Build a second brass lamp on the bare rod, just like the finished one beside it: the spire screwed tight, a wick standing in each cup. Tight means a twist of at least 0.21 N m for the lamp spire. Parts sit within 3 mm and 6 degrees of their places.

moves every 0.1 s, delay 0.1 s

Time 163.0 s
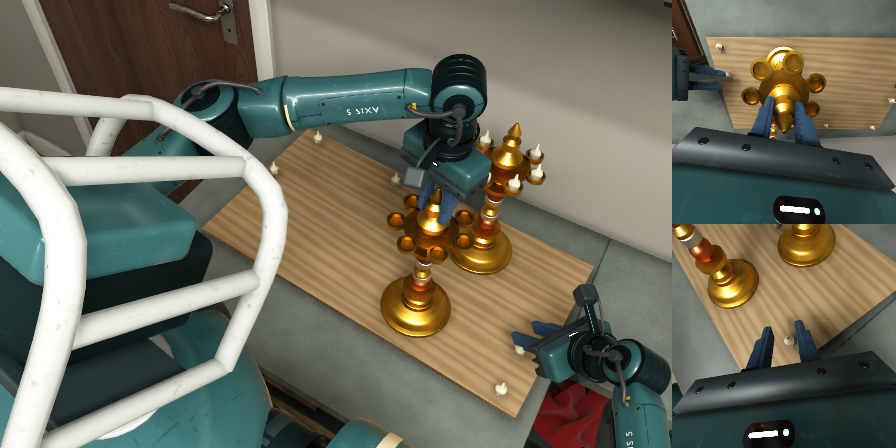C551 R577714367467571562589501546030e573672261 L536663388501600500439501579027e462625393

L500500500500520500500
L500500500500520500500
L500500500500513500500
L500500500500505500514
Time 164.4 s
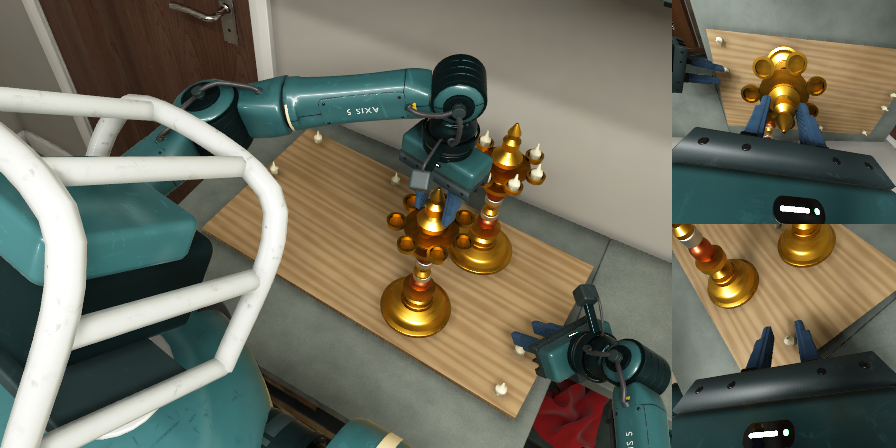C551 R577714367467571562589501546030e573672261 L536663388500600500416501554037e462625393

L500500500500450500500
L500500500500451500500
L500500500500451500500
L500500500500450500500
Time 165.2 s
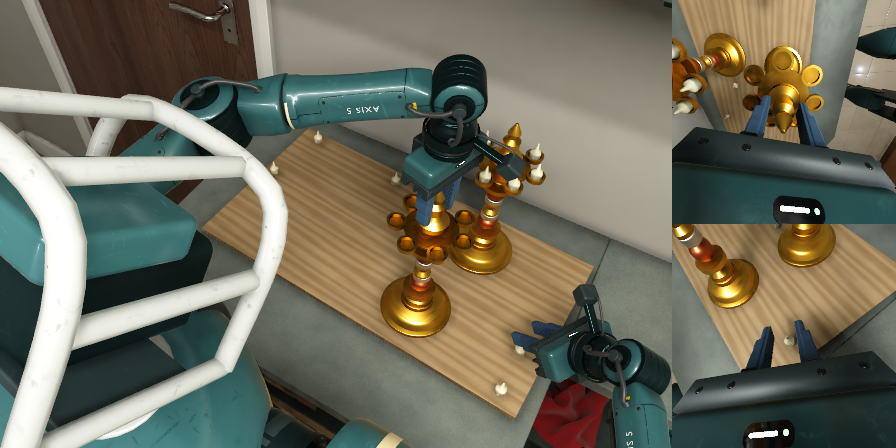C551 R577714367467571562589501546030e573672261 L536663388500600499438500422037e462624393

L500500500500453500500
L500501500500471500500
hold
L500500500
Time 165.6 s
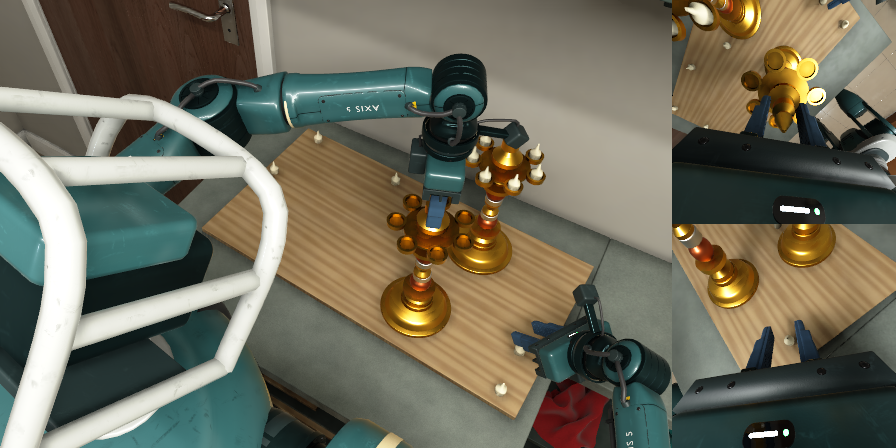C551 R577714367467571562589501546030e573672261 L536663388500600499487499401037e462624393

hold
R500501500 L498499500
R500507500 L489496501
R500514500 L478492504501500500500
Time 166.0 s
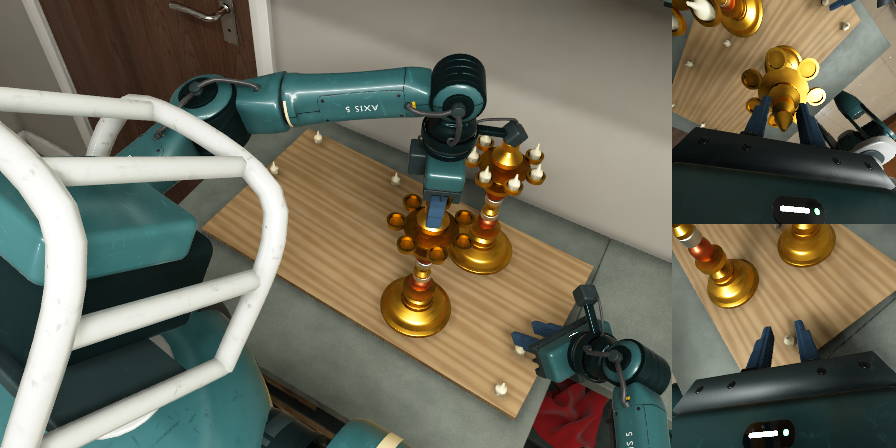C551 R577715367467571562589501546030e573673261 L534662388500600499487499401037e460623394

R499518500 L469491508501499499500
R500519500 L464494513500496497500e460494527
R500517500 L465506523499492495500e454500528
R500514500500500500477 L469518532499488492503
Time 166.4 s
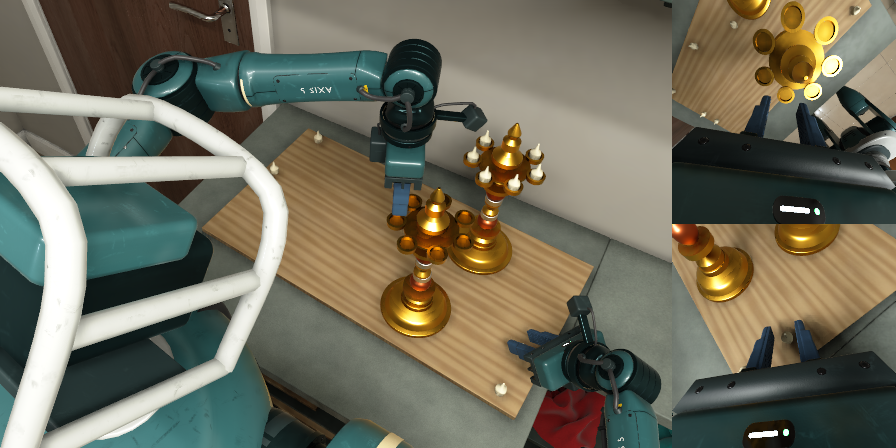C551 R577723367467571562589501546030e572676262 L520661394505600501493501400037e444622405

R500509500 L473524537499486491500
L476525540500486490500
L480524542501486490495
L483525544501485490494
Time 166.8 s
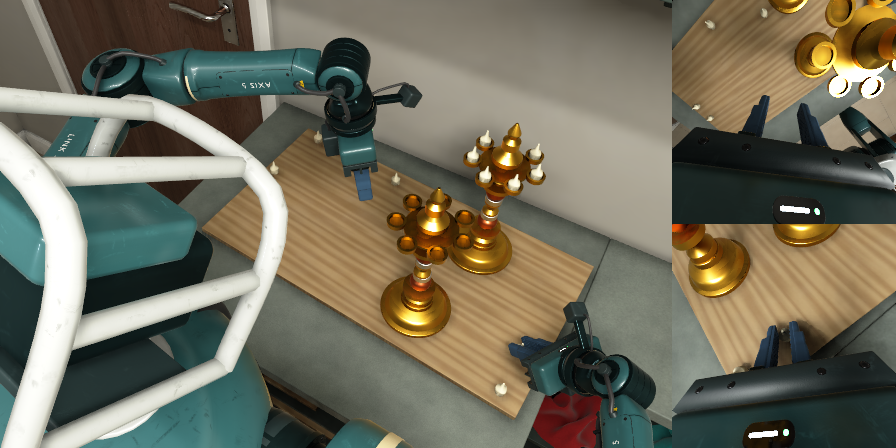C551 R577725367467571562589501546016e571677262 L509671411520598503514500401039e425630414

L487525545502485490500
L488525547503486491500
L490524547503486491500
L491523548503486491500
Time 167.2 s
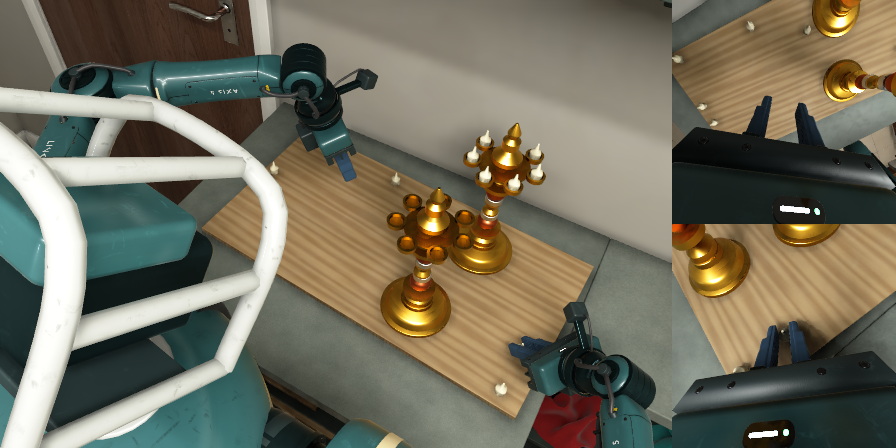C551 R577725367467571562589501546016e571677262 L504682431532594512535500406034e413638416

L492523549504486491500
L492523548505486491503
L492524548506485491500
L492523549506485491500
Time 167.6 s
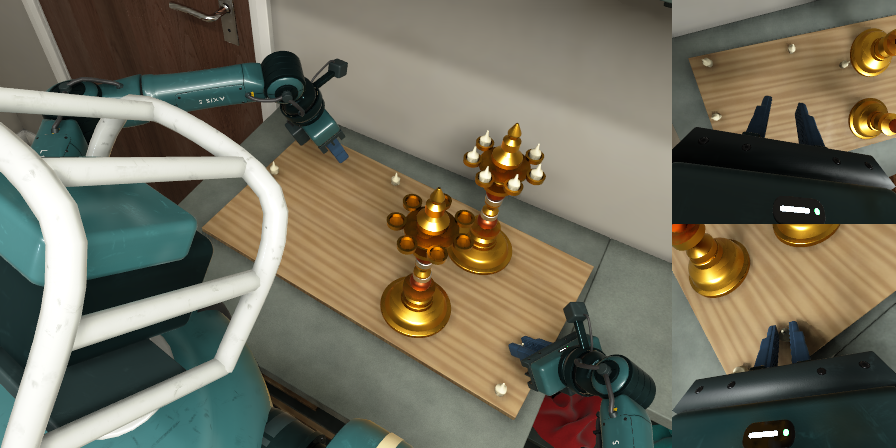C551 R577725367467571562589501546016e571677262 L501692452540588525554499416037e407644416

L492523550506486492495
L492522549507486492494
L492523549507485492500
L491523549507485493500
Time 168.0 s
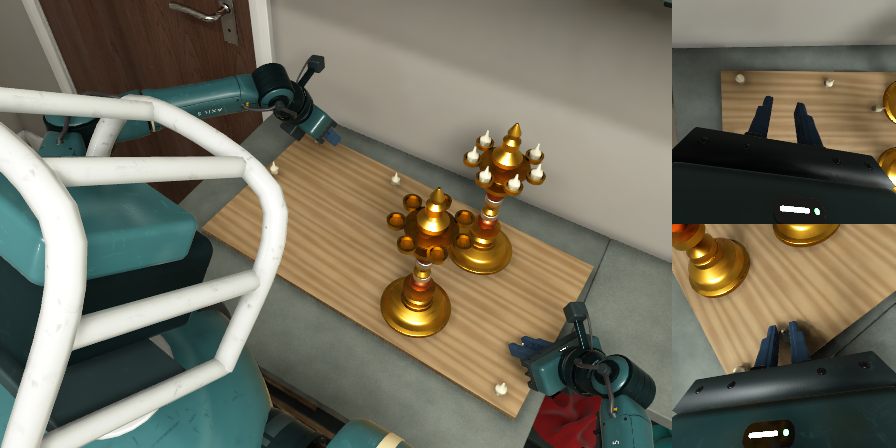C551 R577725367467571562589501546016e571677262 L497702474543580542571499430031e408651415

L491522548508486494500
L492520544508487494500
L494516536507490495500
L496511525505493497500
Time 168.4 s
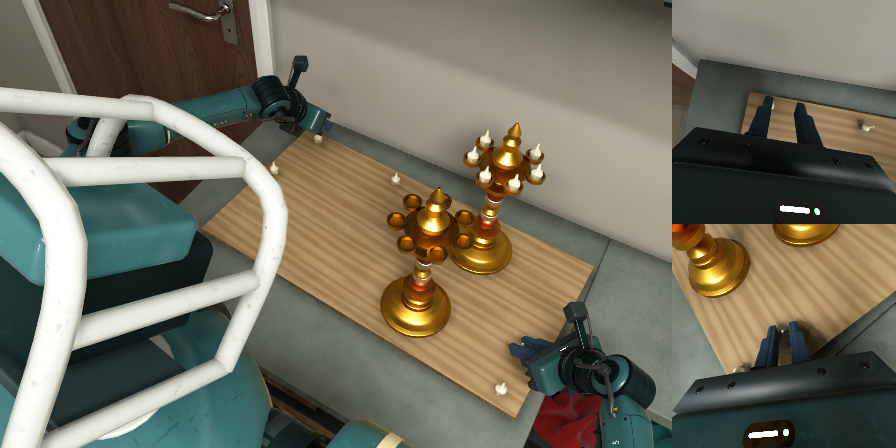C551 R577725367467571562589501546016e571677262 L493711492540572557583499444031e414657414

L498505513503496498500
L500501504501498499500
hold
hold
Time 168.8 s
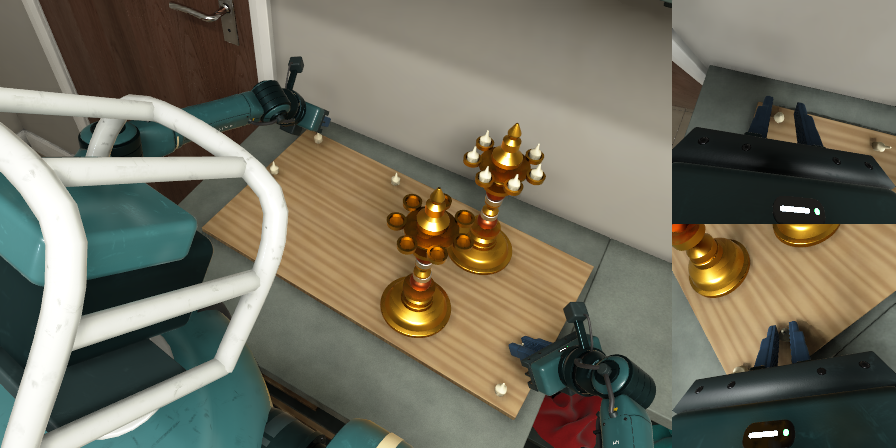C551 R577725367467571562589501546016e571677262 L493712496539570560585499447031e417658413

hold
hold
L501500500
L502500500
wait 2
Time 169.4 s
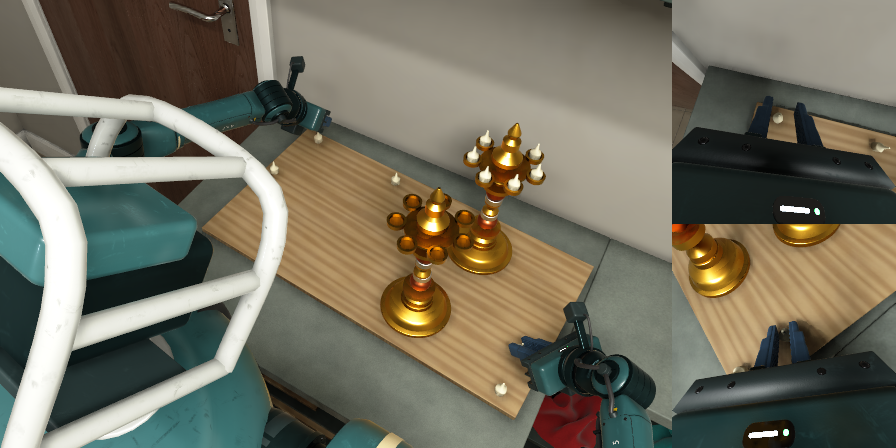C551 R577725367467571562589501546016e571677262 L493712496539570560585499447031e417658413

hold
R500488501
R500475501
R498462501
R495455502
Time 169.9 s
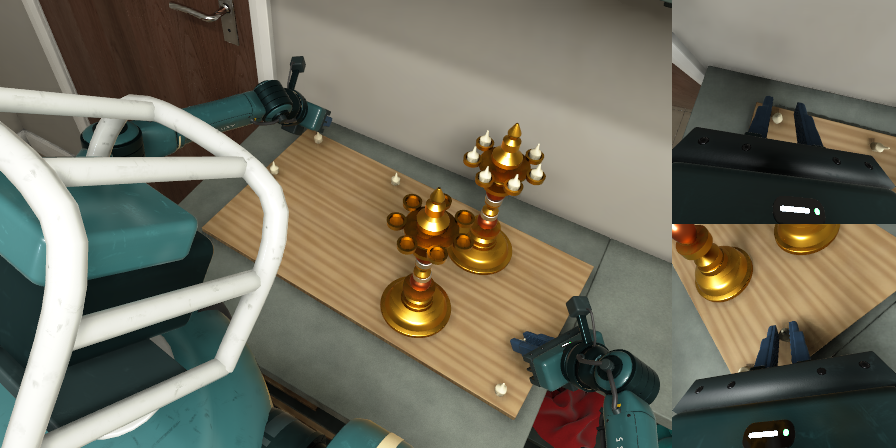C551 R577718367467571562589501546016e573673261 L493712496539570560585499447031e417658413

R489452507
R482452511
R478454513
R478455513
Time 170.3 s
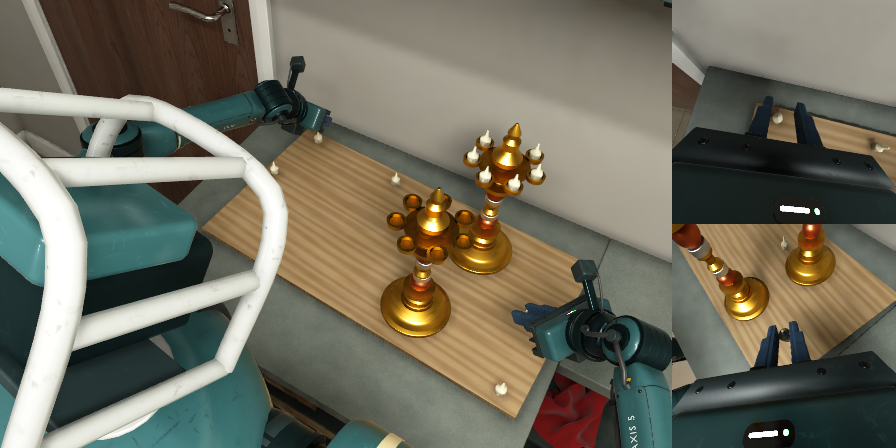C551 R571697371467571562589501546016e576668264 L493712496539570560585499447031e417658413

R477455513
R477455514500501500500
R477455514
R477455514
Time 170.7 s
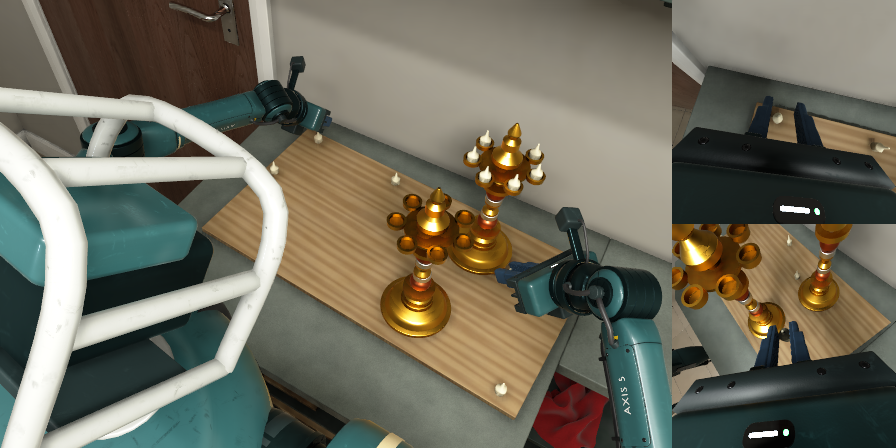C551 R561678376468571562589501545016e578665274 L493712496539570560585499447031e417658413

R478457518500504500500
R478462523500508500500
R482474527501512500500
R487488527501515500500
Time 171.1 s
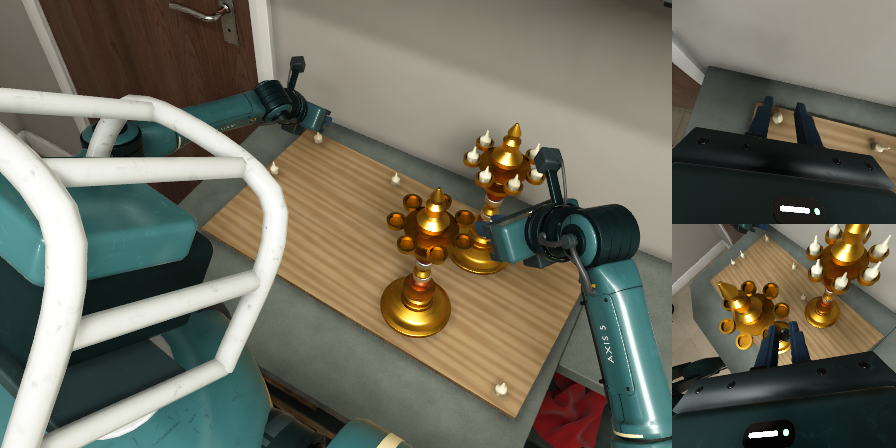C551 R552661385473571565593501538016e579660289 L493712496539570560585499447031e417658413

R492504520501513501500
R495515513500509500500
R498519506500504500500
R499517502
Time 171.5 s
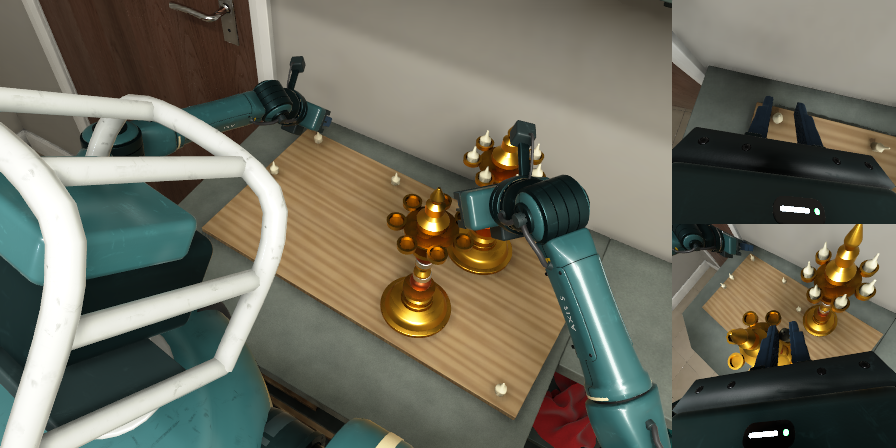C551 R549663393484571568598501522016e577662294 L493712496539570560585499447031e417658413

R500514500
R500512499
hold
R500502500
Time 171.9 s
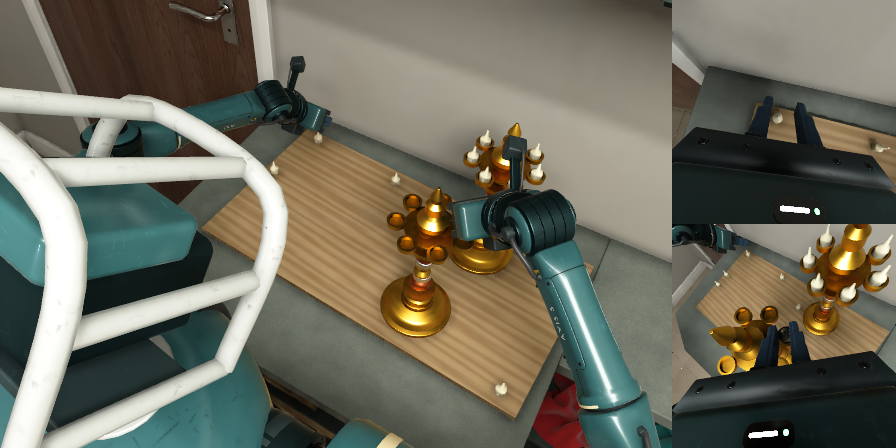C551 R548669393484571569598501522016e577664292 L493712496539570560585499447031e417658413

hold
hold
R500500500500500500514 L499507500
R500500500500500500510 L498515499
L498519499
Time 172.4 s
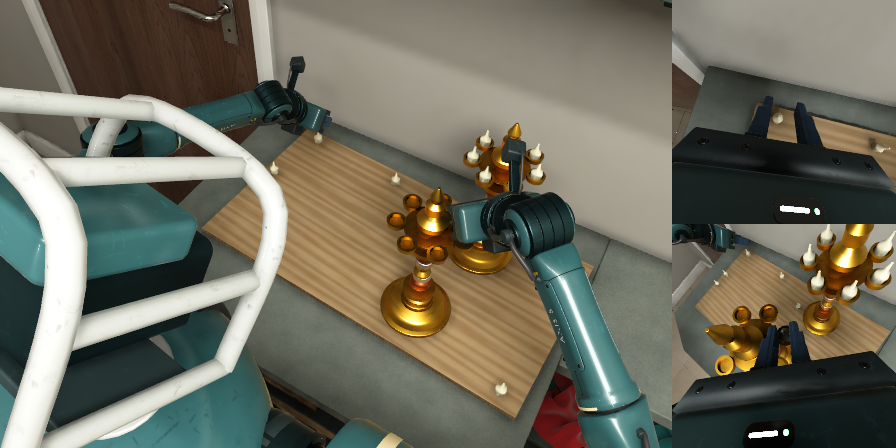C551 R548669393484571569598501522022e577664292 L493714495539570560585499447031e418660413

L499519499
L500518500
L500515500
L500509500
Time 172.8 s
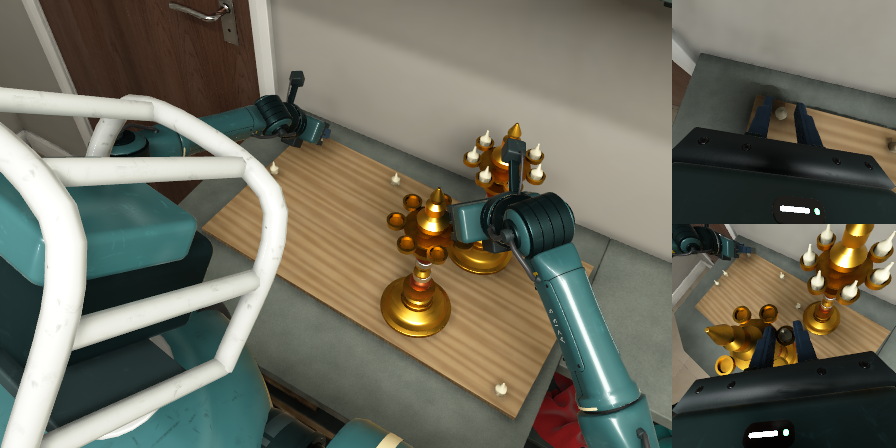C551 R548669393484571569598501522026e577664292 L493723495539570560585499447031e420663411

hold
hold
L500499500500500501476
hold
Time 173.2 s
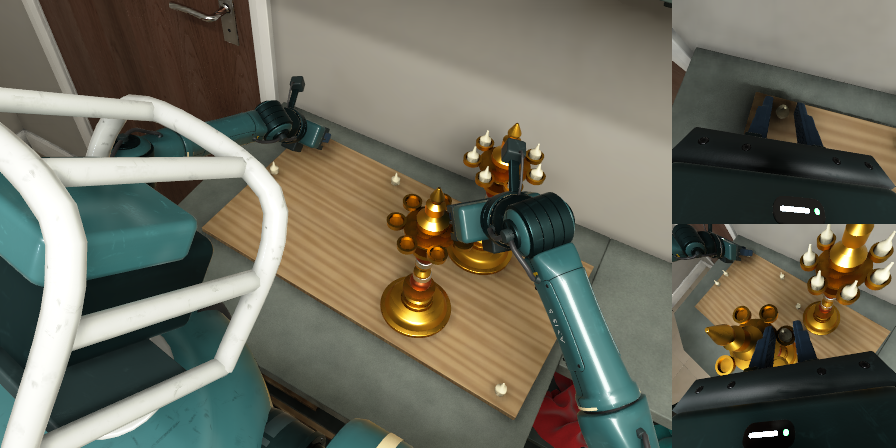C551 R548669393484571569598501522026e577664292 L492724495538570560585499447031e420664411

L500500500
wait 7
L499501500
hold
hold
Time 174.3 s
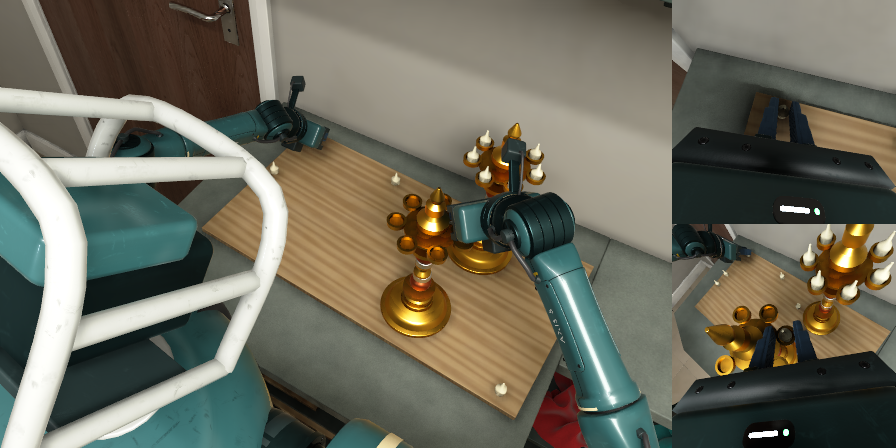C551 R548669393484571569598501522026e577664292 L492724495538570560585499447016e420664411

R501490497 L499489500
R502481493 L500475499499500500500
R504479485500497500500 L504460494499502499500e484478508
R507485476499494500500 L508456486500505500500
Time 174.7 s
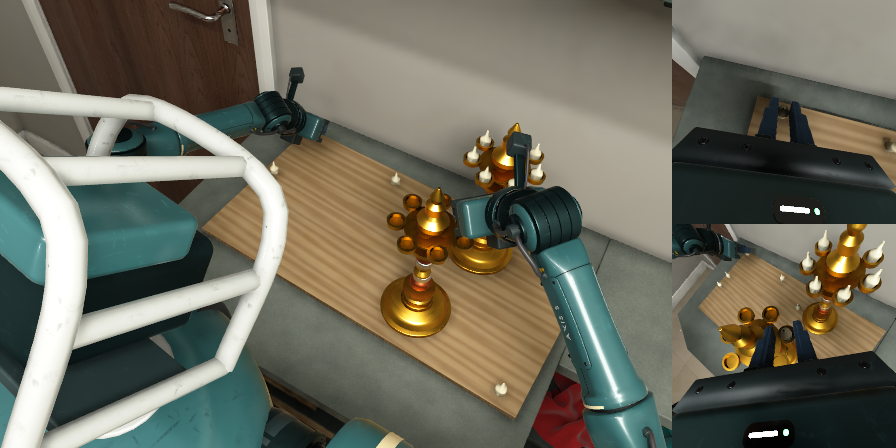C551 R549663390483571568597501523026e578662291 L493714494539570559584499446016e416659413

R511496466499490500500 L515461474500511500500
R514508459499487500500 L522469462500516500500
R515520459498488499500 L526474456500518500500
R514530463497491498505 L527474455500518500500
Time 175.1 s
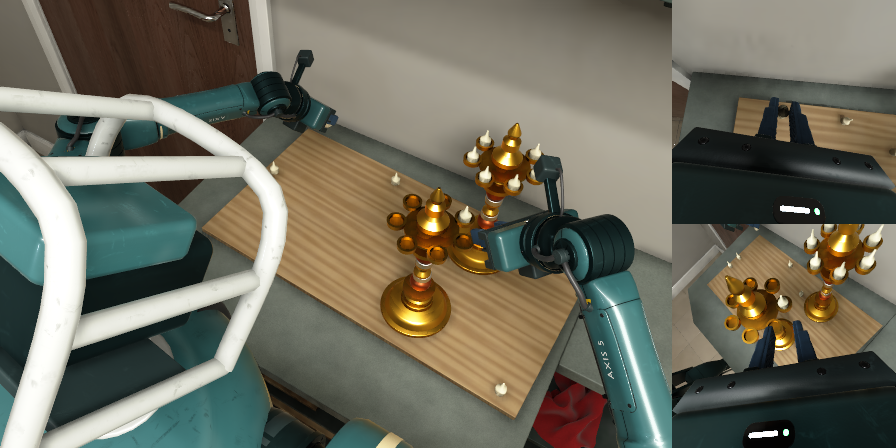C551 R555666374473572563592501539026e580660273 L501699480550570551571499430016e408652415

R512538470496494498500 L526476455499518500500
R511544474495496498500 L526475454499519500500
R511546478494497498497 L525475455500519500500
R510546480494498497500 L525476455500518500500
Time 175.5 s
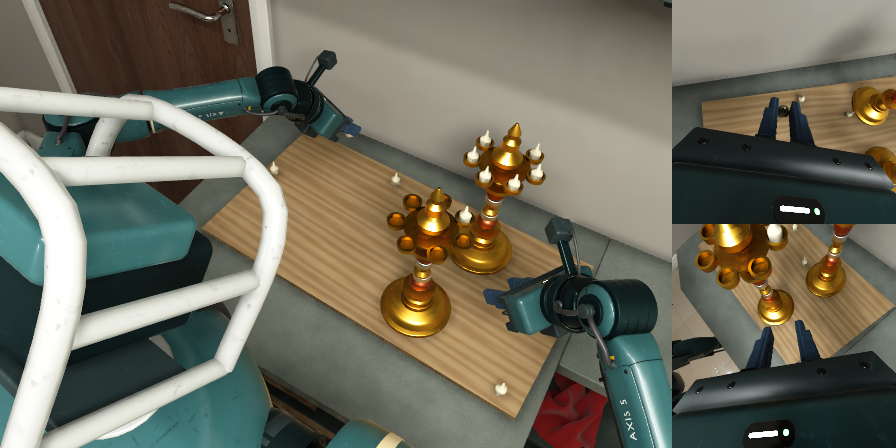C551 R559683362471577556589501545028e578659259 L512688460562570536550500413016e407648416

R510547481495499497500 L526475454500518500500e506488501
R509547482495500497500 L525475454499518500500
R509546483495500497500 L524475454499518500500
R509543484495500498500 L524476454500519500500
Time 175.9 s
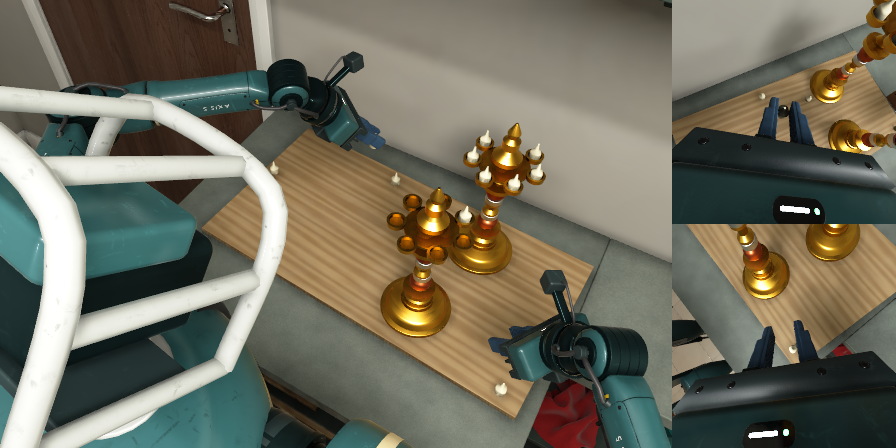C551 R563703354474582550589501546028e576658252 L522678440569570518526499403016e411644416

R507532488496500498505 L524475454500518500500
R504521492 L524475454500518500500
R502511496499500499497 L524475454500518500500
R501506497 L523476455499518500500
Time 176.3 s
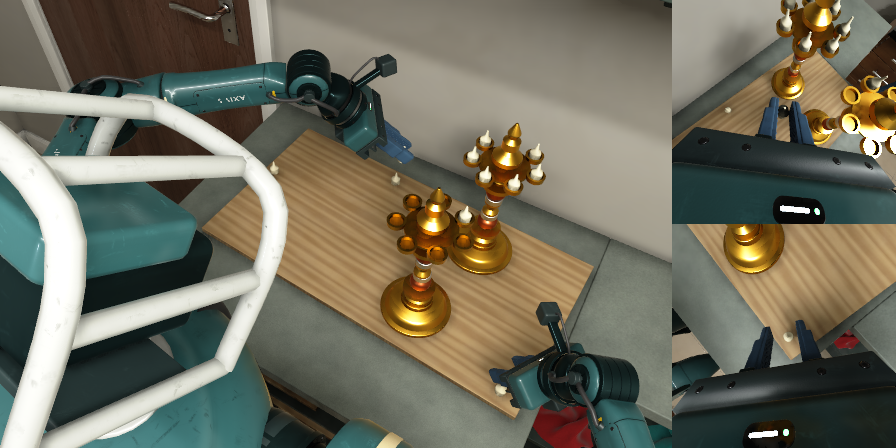C551 R566714350475585547589501546033e575659250 L532667420571570499498500400016e419641415

L522475455499518500500
L521478457500517500500
R500500500 L517492466500513499500
L511507478500509499500
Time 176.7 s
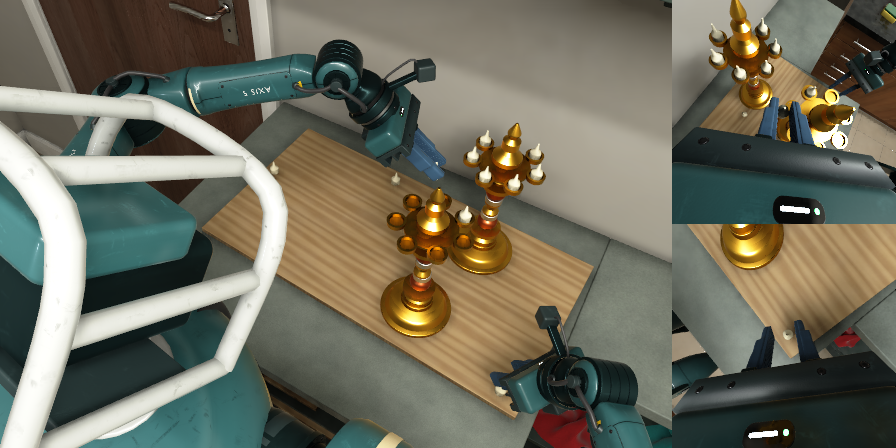C551 R566714350475585547589500546030e575659250 L541659403569570482475500403016e430638413

L505515490
L502516497
L500515500
L499513500
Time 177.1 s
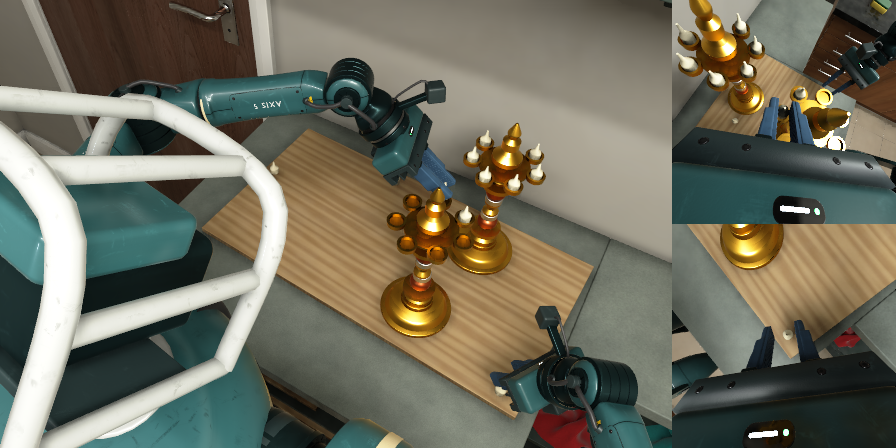C551 R566714350475585547589501546030e575659250 L542666400568570479471500404016e431642413

L499508500
hold
hold
R500507500 L500500501500501500515
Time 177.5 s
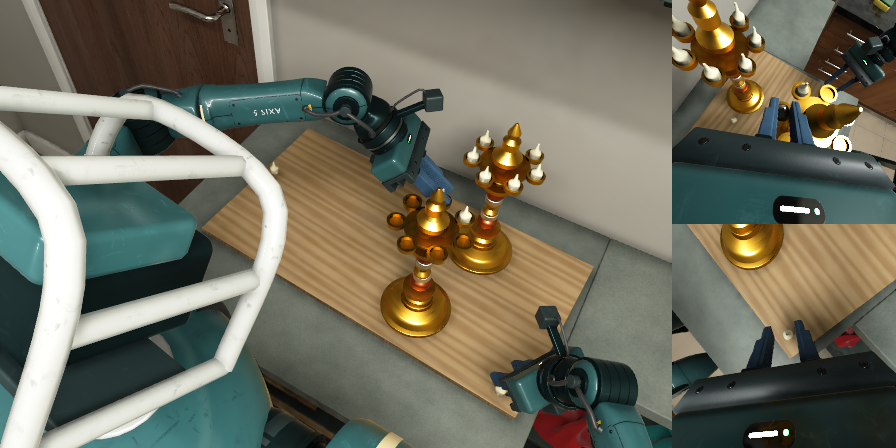C551 R566714350475585547589501546030e575659250 L542667400569570479471500404016e431643413

R500514501 L500500501500501500510
R500519501 L501500500
R500519500
R500517499 L500500500
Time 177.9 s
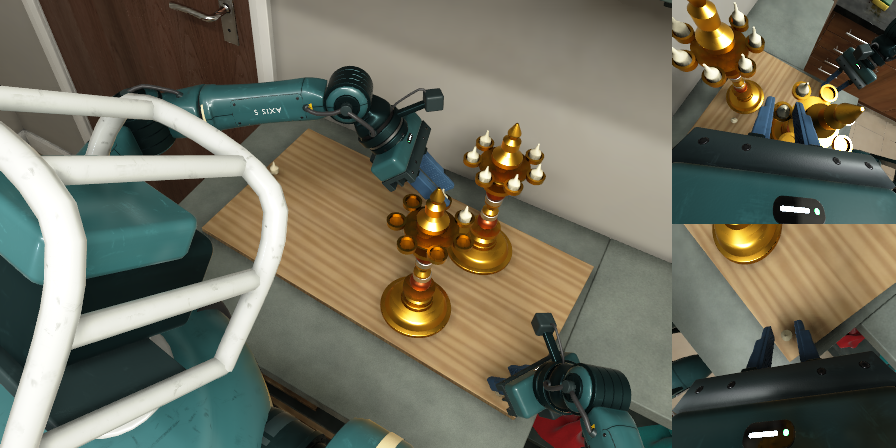C551 R566721350475585546589501546030e574662251 L542667400568570479470500404026e431643413

R500514500
R500509500
hold
hold
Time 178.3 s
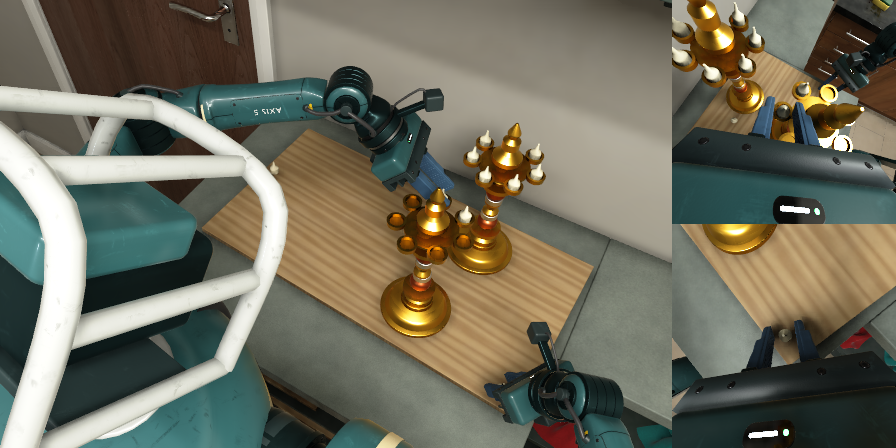C551 R566725350475585547589501546030e574664251 L542667400568570479470500404026e431643413

R500500500499500500478
hold
R500500500500500500500
hold
hold
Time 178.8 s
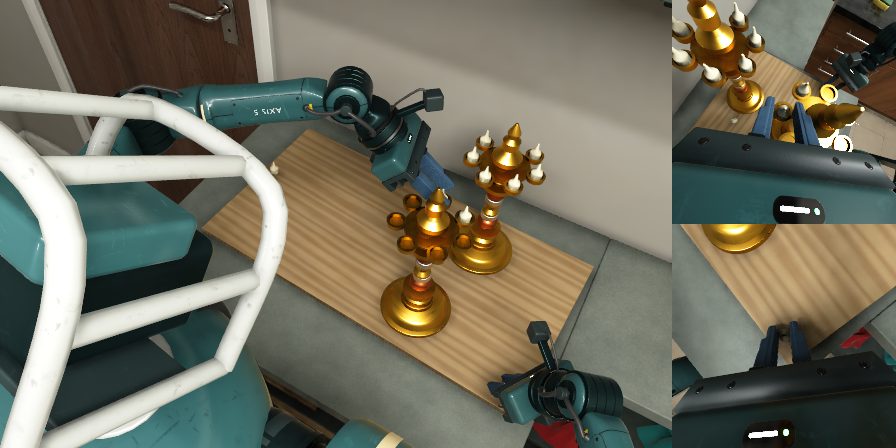C551 R566725350475585546589501546016e574664251 L542667400568570479470500404026e431643413

hold
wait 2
R500488500 L497489501
R500475500 L494480503
R498462502500499500500 L487483509500498500500
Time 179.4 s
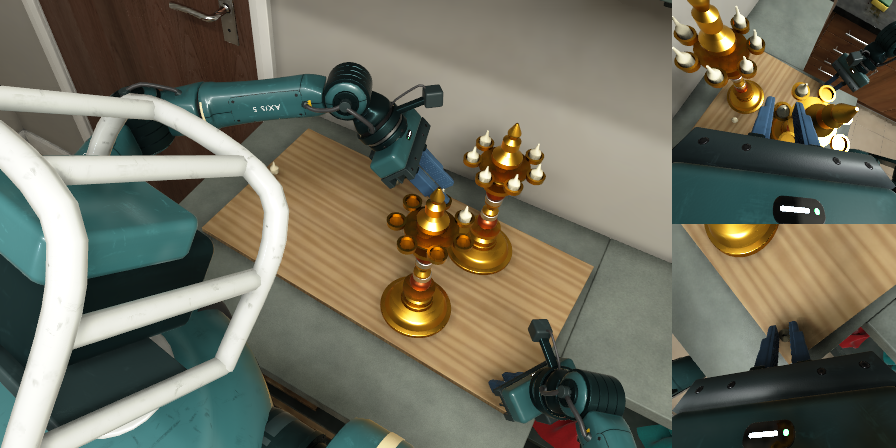C551 R566720350475585546589501546016e574662251 L541663401568570479471500404026e430641413

R496454507500497500500 L481495517500497501500
R491452515500493500500 L475509527500495500500
R486455521500490500500 L471520532500494500500
R483457525500489500500 L469526535500493500500e465511504
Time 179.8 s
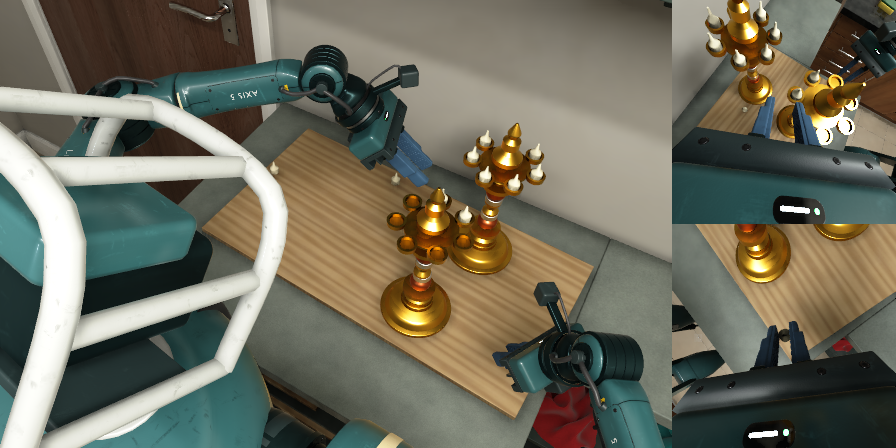C551 R562701355471585544584501554016e577661257 L531666411569570484477500403026e419643415

R482457526500490500500 L470525535500493500504e467510502
R482457526500491501500 L469525534500494500500e469512500
R483458526500493501500 L468525533500495500500e471511499
R483458527500495500500 L467526532500495500497
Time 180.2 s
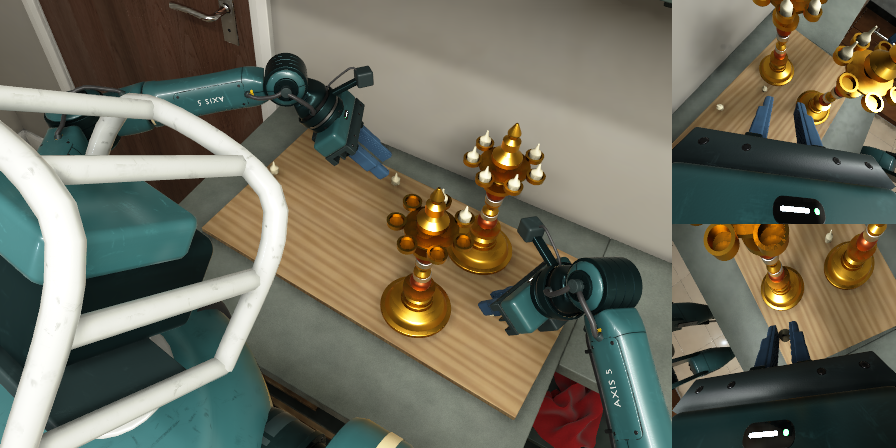C551 R555682367465585540576501565016e579663276 L518676426571570491487500401030e406648416

R483458527500497500500 L466526531500495500500
R484457526500498500500 L465525529500495500500
R485462524 L464525527500496500500
R488479520 L462526525500497500500
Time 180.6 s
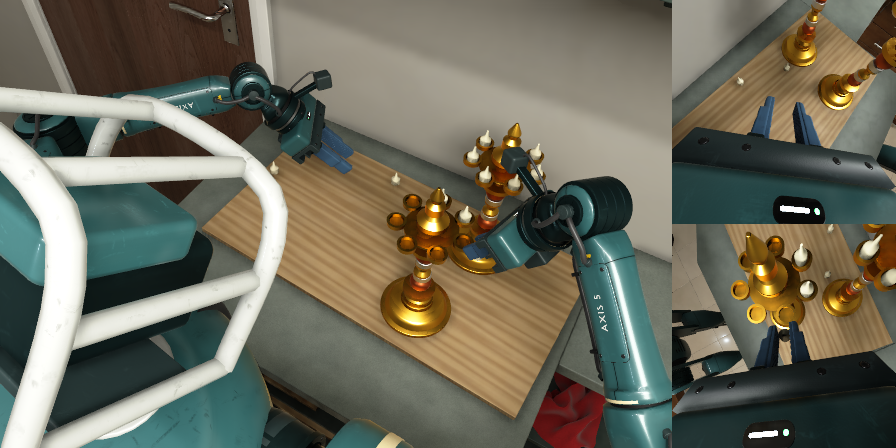C551 R548664378464585538574502567016e578658295 L503688438571570495493500400027e393652414

R491497515 L461526524
R496510507501500500500 L461525522500499501505
R499514502 L460525520500499501500
R500514500 L458526519500499500497
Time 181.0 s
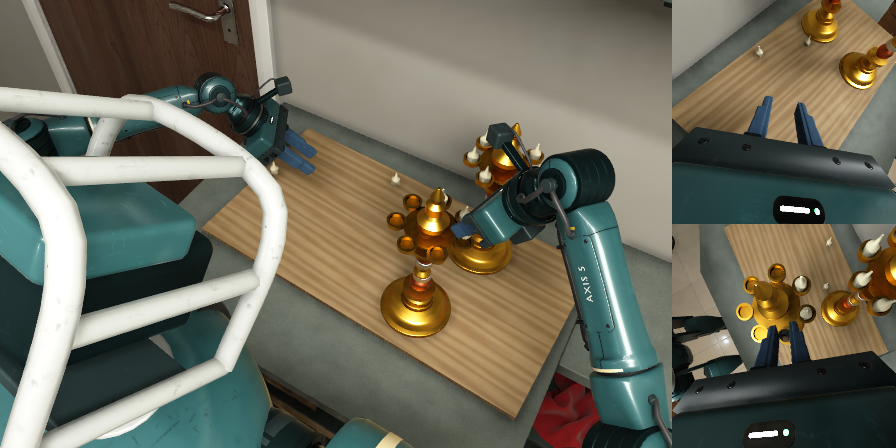C551 R545666382464585539574501567016e577659298 L486699448571570497496500400032e383656410

R500512500 L459525519
R500507500 L460524518
L463523517
L471518513500499500500
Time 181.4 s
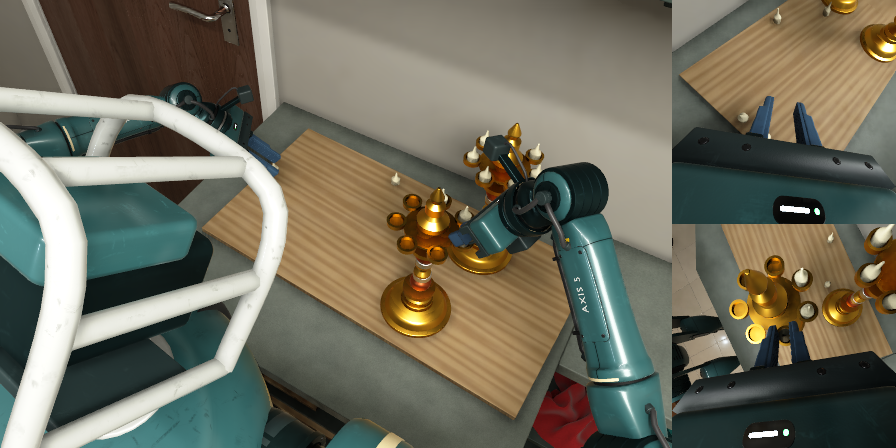C551 R545669382464585539574501567016e577660297 L467710457572570497496500400029e376659406

L481511508
L490506504
L495503502
L498502501
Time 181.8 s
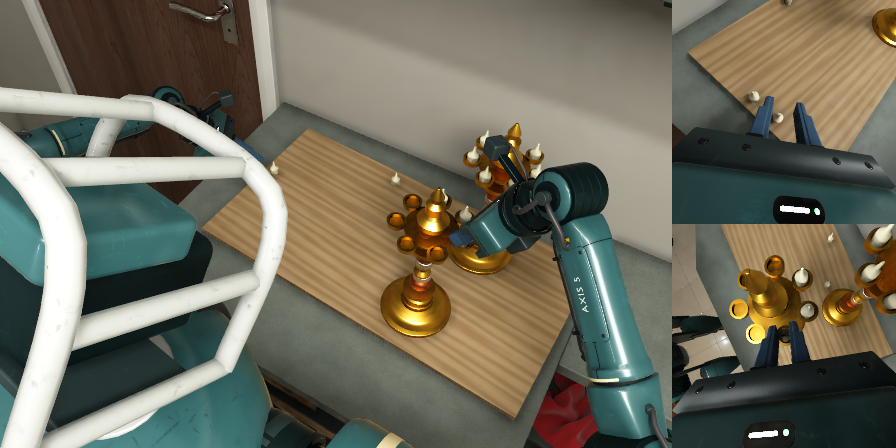C551 R545670382464585539574501567016e577660297 L463712459572570498497500400029e374660405

hold
hold
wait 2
R500501500500500500514 L500507500
R500501500500500500510 L500515500
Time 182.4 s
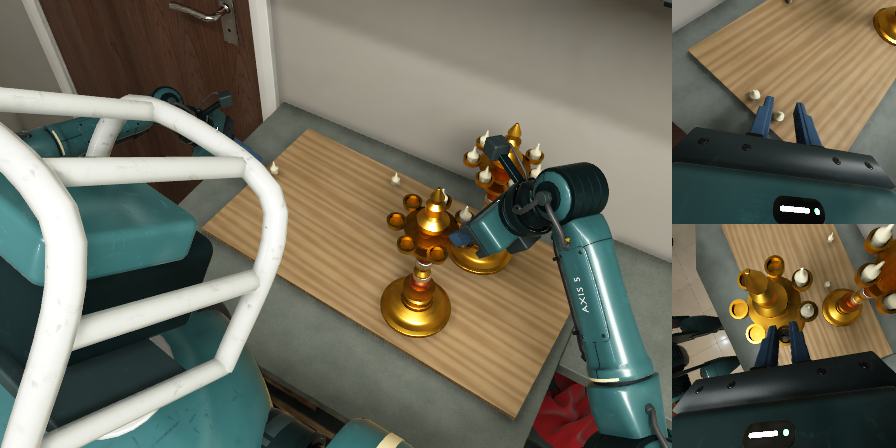C551 R545670382464585539574501567021e577660297 L463714459572570498497500400029e374661405

L500519500
L500518500
L500517500
L500514500
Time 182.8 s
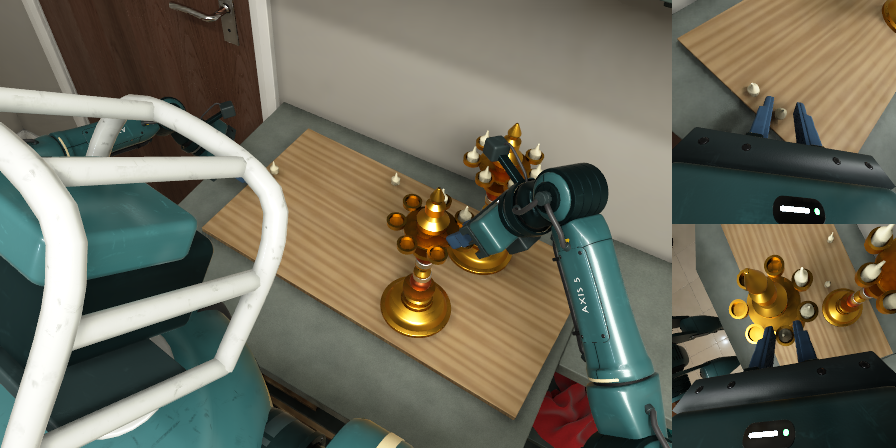C551 R545670382464585539574501567026e577661297 L463721459572570498497500400029e376664405

L500509500500500501500
hold
hold
L500499500500500500478
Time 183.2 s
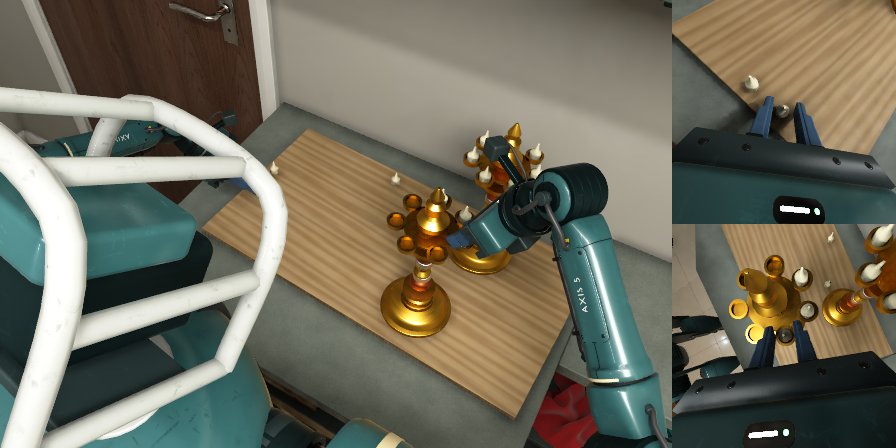C551 R545670382464585539574501567026e577661297 L463724459571570498497500400029e377665405

hold
L500500500
hold
hold
